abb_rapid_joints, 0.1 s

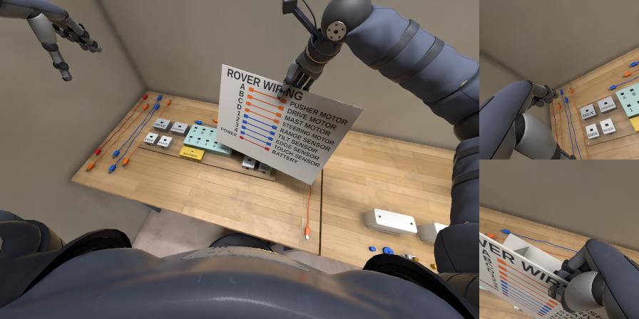R joints 86 37 -72 103 74 -88 92, 548 -85 1121, -19 42 -89, 89 -31 -34, 0, tips 15 38 124, 22 50 126, 3 50 124, -12 48 122, -27 48 108. L joints 66 73 -27 109 77 -98 26, 485 406 1231, 0 0 -100, -100 0 0, 96, tips 15 12 123, 21 -106 124, 4 -106 125, -13 -107 122, -28 -104 102. Torso joints 751. Base. Camera 118 5 1447, 51 4 -86, 8 -100 0
T_ROB_R: MoveAbsJ [86.4,37.0,-72.2,103.1,73.8,-88.4,92.3], vmax, fine, tool0;
T_ROB_R: g_MoveTo 0.0;
T_ROB_R: Set_thumb [15.1,38.4,124.2];
T_ROB_R: Set_index [21.5,50.3,125.7];
T_ROB_R: Set_middle [2.7,49.7,124.4];
T_ROB_R: Set_ring [-12.3,48.2,121.7];
T_ROB_R: Set_little [-27.3,47.8,108.1];
T_ROB_L: MoveAbsJ [66.1,72.9,-27.2,108.6,76.9,-97.5,25.9], vmax, fine, tool0;
T_ROB_L: g_MoveTo 96.0;
T_ROB_L: Set_thumb [15.1,12.0,123.1];
T_ROB_L: Set_index [21.1,-105.7,124.2];
T_ROB_L: Set_middle [4.0,-106.2,125.3];
T_ROB_L: Set_ring [-12.5,-106.9,121.5];
T_ROB_L: Set_little [-28.1,-104.4,102.2];
Set_torso [751.4];
Set_base [0.0,0.0,0.0];

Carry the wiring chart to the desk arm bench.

T_ROB_R: MoveAbsJ [86.6,44.5,-72.5,102.1,77.4,-85.0,83.4], vmax, fine, tool0;
T_ROB_R: Set_thumb [15.4,75.4,104.2];
T_ROB_R: Set_index [18.0,26.9,114.6];
T_ROB_R: Set_middle [4.5,42.0,119.9];
T_ROB_R: Set_ring [-11.8,43.7,119.2];
T_ROB_R: Set_little [-27.3,47.7,108.1];
T_ROB_L: MoveAbsJ [66.2,73.1,-27.4,108.7,77.0,-97.3,25.9], vmax, fine, tool0;
